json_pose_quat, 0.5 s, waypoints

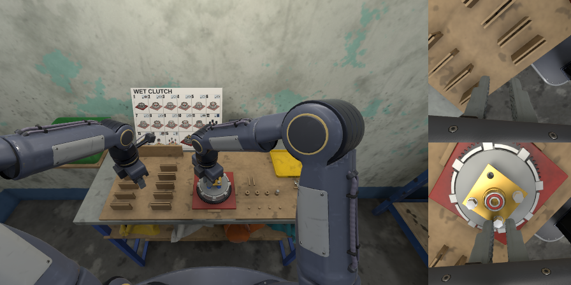R 442 17 113, 0 0 -100, -75 -66 0, 14. L 413 246 163, 0 0 -100, -71 -70 0, 24. Base. Camera 54 0 722, 70 -1 -72, -1 -100 0
{"right": {"position": [0.442, 0.017, 0.113], "rotation": [0.001, -0.910, 0.414, 0.000], "gripper": 0.014}, "left": {"position": [0.413, 0.246, 0.163], "rotation": [0.000, 0.922, -0.387, 0.000], "gripper": 0.024}, "base": [0.000, 0.000, 0.000]}

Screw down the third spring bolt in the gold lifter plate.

{"right": {"position": [0.440, 0.011, 0.113], "rotation": [0.001, -0.995, -0.103, 0.000], "gripper": 0.000}, "left": {"position": [0.413, 0.246, 0.164], "rotation": [0.000, 0.922, -0.387, -0.001]}}
